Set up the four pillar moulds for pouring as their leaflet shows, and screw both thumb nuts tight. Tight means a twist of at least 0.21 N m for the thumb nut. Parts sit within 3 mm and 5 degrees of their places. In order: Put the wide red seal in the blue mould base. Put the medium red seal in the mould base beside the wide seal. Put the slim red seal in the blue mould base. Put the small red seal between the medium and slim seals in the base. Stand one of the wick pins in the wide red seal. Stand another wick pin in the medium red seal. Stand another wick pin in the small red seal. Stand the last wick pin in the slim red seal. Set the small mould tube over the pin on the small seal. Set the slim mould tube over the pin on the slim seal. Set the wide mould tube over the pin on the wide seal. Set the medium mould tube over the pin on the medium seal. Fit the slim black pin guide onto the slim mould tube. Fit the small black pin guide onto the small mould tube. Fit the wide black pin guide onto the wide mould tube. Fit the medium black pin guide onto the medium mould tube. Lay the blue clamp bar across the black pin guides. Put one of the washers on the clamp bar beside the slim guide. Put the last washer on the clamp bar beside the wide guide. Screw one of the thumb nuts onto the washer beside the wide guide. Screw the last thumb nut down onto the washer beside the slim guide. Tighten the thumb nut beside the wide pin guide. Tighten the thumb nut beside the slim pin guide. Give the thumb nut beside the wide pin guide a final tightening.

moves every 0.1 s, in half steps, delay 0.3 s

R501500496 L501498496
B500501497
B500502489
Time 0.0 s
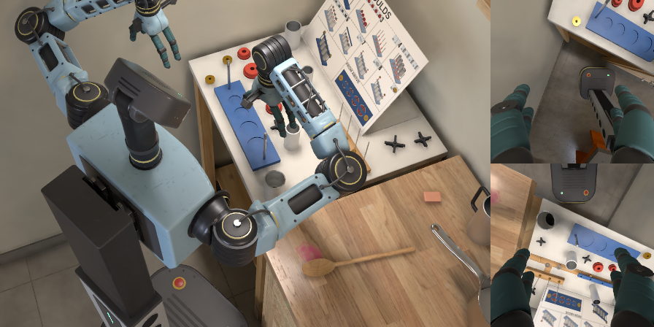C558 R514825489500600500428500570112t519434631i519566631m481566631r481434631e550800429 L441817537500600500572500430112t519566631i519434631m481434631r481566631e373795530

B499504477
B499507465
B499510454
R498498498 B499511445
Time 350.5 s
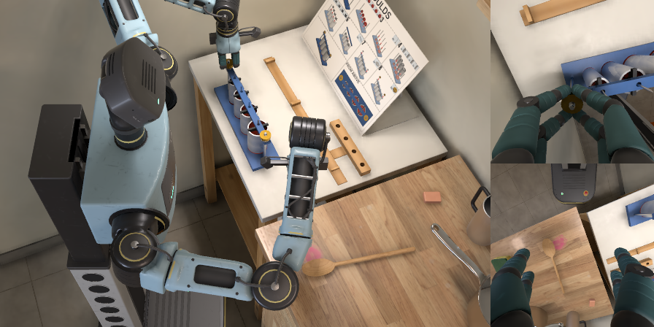C558 R530821433500600500500500600112t519434631i519566631m481566631r481434631e512795364 L488854555500600500510500401000t520505630i519491630m481495630r481507630e415773555

Lt498482488i500532478m500530478r500469477
hold
Lt499500500i500514493m500511495r500486492
Lt500512504i500513494m500489504r500492496
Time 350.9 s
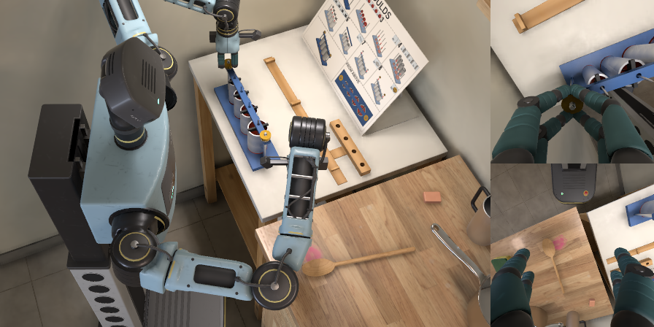C558 R530821433500600500500500600112t519434631i519566631m481566631r481434631e512795364 L488854555500600500500500400000t520502628i519491630m481496630r481506630e415773555

Lt500518506m500486505
Lt500520505m500486504r500491495
Lt499513503m500487503r500488494
Lt499498499m500499500
Lt499489497i500506497m500506498r500492496
Lt500488497i500504497m500509497
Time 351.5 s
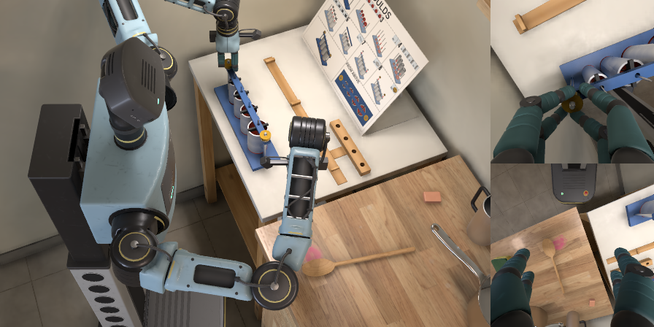C558 R530821433500600500500500600112t519434631i519566631m481566631r481434631e512795364 L488854555500600500500500400006t521520634i519497627m481485634r481503628e415773555

Lt500491498i500503498r500496498
Li500503498r500498498
Lt499496499
hold
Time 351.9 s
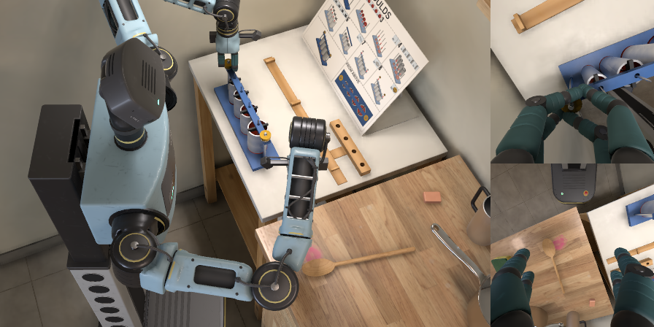C558 R530821433500600500500500600112t519434631i519566631m481566631r481434631e512795364 L488854555500600499500499400000t520514632i519506623m481485633r481494624e415773555

Lr500499499
hold
hold
hold
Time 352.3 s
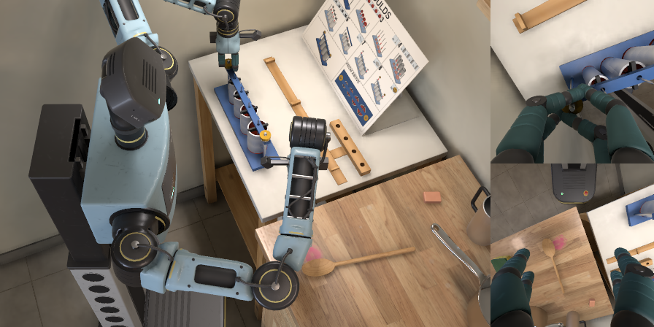C558 R530821433500600500500500600112t519434631i519566631m481566631r481434631e512795364 L488855555500600500502500400000t519514633i519507622m481485633r481492622e415773555

hold
hold
hold
hold
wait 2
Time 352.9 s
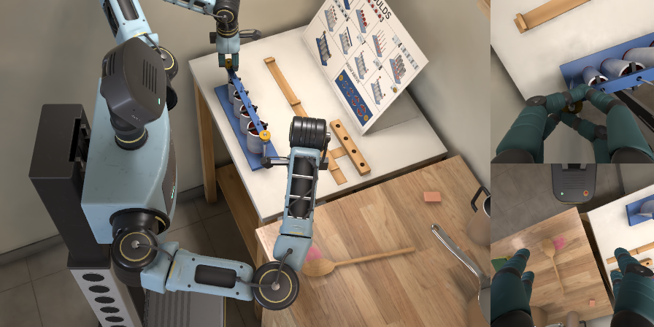C558 R530821433500600500500500600112t519434631i519566631m481566631r481434631e512795364 L488855555501600500503500400000t519514633i519507622m481484633r481492621e415773555

L495494497
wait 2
Lt499494498
Lt498493498
hold
Lt499495498
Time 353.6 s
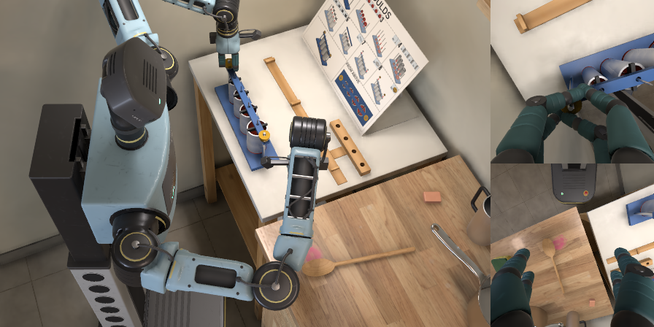C558 R530821433500600500500500600112t519434631i519566631m481566631r481434631e512795364 L488855555501600500503500400000t520514633i519507622m481484633r481492621e415773555

hold
hold
Lt499495499
Lt498494498
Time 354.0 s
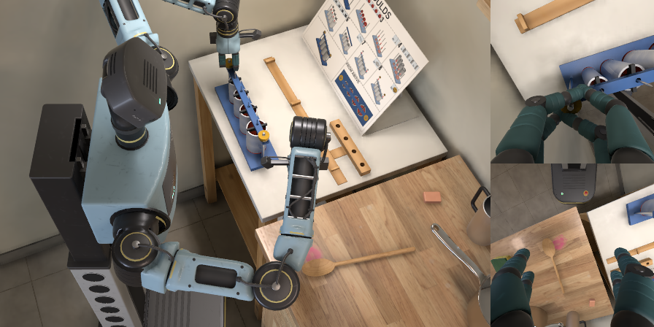C558 R530821433500600500500500600112t519434631i519566631m481566631r481434631e512795364 L489855555501600500504500400000t519513632i519507622m481485633r481493621e415773555

Lt498493498
Lt498493498
Lt498493498
Lt499494498
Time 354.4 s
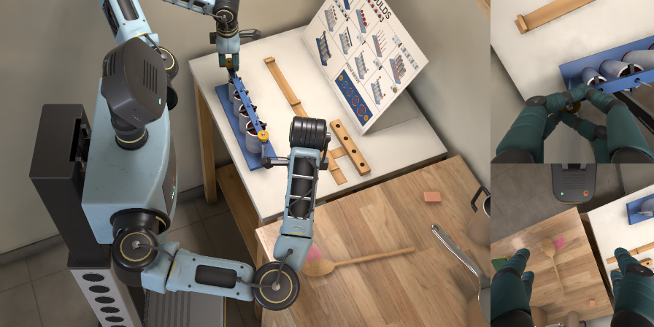C558 R530821433500600500500500600112t519434631i519566631m481566631r481434631e512795364 L489855555502600500503500400000t520514632i519507621m481484633r481492621e415773554

Lt499495498
Lt500496499
hold
Lt499495499
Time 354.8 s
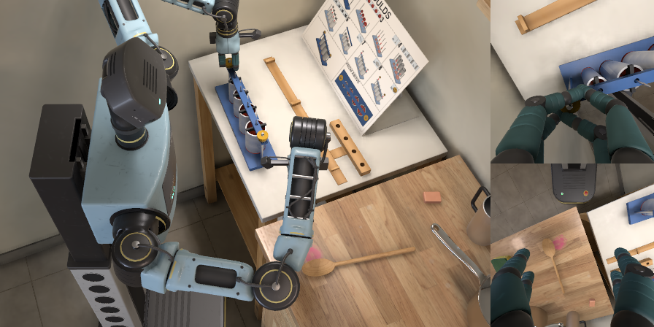C558 R530821433500600500500500600112t519434631i519566631m481566631r481434631e512795364 L489855555502600500503500400000t519513632i519507622m481484633r481492621e414773554

Lt498494498
Lt498493498
hold
Lt499494498
Lt500495499
Lt501497499
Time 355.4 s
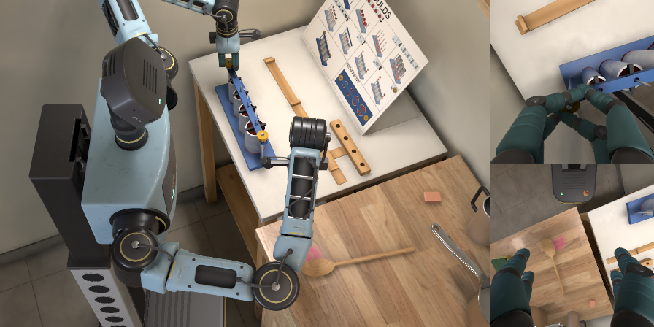C558 R530821433500600500500500600112t519434631i519566631m481566631r481434631e512795364 L488854555502600500502500400000t519514632i519507621m481484633r481492622e414773554

L496496499
L496486499
L496476499
L496468499
